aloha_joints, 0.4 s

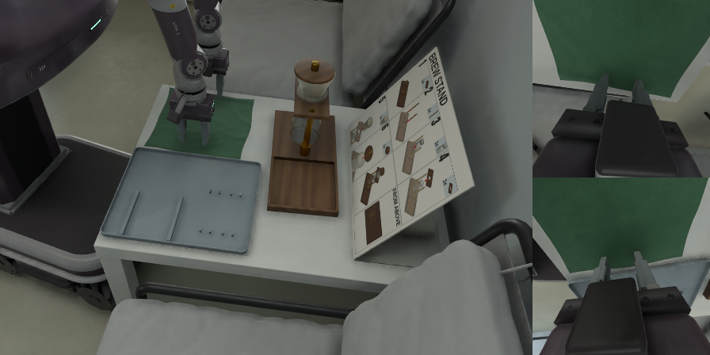R joints -47 64 17 83 0 15 -54, 338 112 34, 0 0 -100, 98 21 0, 45. L joints 23 28 73 79 1 0 -102, 299 291 34, 0 0 -100, -98 -21 0, 44. Torso joints 481. Base. Camera 743 -652 844, -18 65 -74, 94 34 6
[0.401, 0.496, 1.266, 1.381, 0.022, 0.000, -1.778, 0.47, -0.827, 1.125, 0.303, 1.457, -0.008, 0.253, -0.951, 0.48, 0.481, 0.000, 0.000, 0.000]

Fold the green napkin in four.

[0.401, 0.516, 1.255, 1.377, 0.024, -0.005, -1.780, 0.47, -0.824, 1.132, 0.304, 1.452, -0.008, 0.250, -0.953, 0.48, 0.481, 0.000, 0.000, 0.000]
